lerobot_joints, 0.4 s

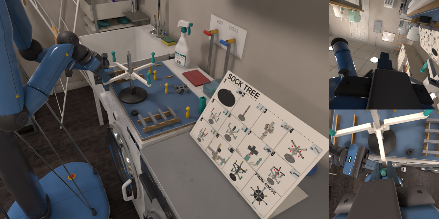R joints -42 -19 136 -15 -88 24, 357 -42 1022, 51 12 -85, 26 -97 2, 18. L joints -7 -3 77 89 -93 74, 355 -43 971, -17 -98 0, 98 -17 0, 0. Torso joints 793. Base. Camera 174 -983 1570, 35 71 -62, 90 -44 0
{"right_j1.pos": -42.0, "right_j2.pos": -18.8, "right_j3.pos": 135.6, "right_j4.pos": -14.7, "right_j5.pos": -88.2, "right_j6.pos": 23.5, "right_grip.pos": 19, "left_j1.pos": -7.1, "left_j2.pos": -2.6, "left_j3.pos": 76.9, "left_j4.pos": 89.3, "left_j5.pos": -92.8, "left_j6.pos": 74.0, "left_grip.pos": 0, "t1.pos": 792.6, "forward.pos": 0.0, "left.pos": 0.0, "turn_left.pos": 0.0}

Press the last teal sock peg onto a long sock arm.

{"right_j1.pos": -41.9, "right_j2.pos": -18.7, "right_j3.pos": 135.7, "right_j4.pos": -14.6, "right_j5.pos": -88.4, "right_j6.pos": 23.4, "right_grip.pos": 34, "left_j1.pos": -7.0, "left_j2.pos": -2.7, "left_j3.pos": 76.8, "left_j4.pos": 89.3, "left_j5.pos": -92.9, "left_j6.pos": 74.0, "left_grip.pos": 0, "t1.pos": 792.7, "forward.pos": 0.0, "left.pos": 0.0, "turn_left.pos": 0.0}
